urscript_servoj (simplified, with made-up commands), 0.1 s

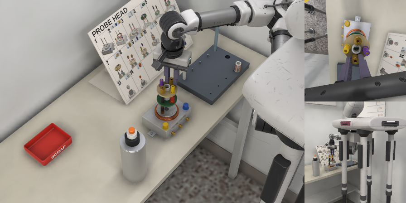R joints 62 97 -76 128 -75 97 -48, 603 20 188, 0 0 -100, 90 43 0, 17. Torso joints 687. Base. Camera -97 766 1258, 48 -45 -76, -70 -72 -1
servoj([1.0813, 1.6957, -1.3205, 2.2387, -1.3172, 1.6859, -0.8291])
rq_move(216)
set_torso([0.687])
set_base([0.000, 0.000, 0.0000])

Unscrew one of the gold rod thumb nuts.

servoj([1.0845, 1.6957, -1.3151, 2.2402, -1.3132, 1.6893, -1.3524])
rq_move(228)
set_torso([0.686])
set_base([0.000, 0.000, 0.0001])
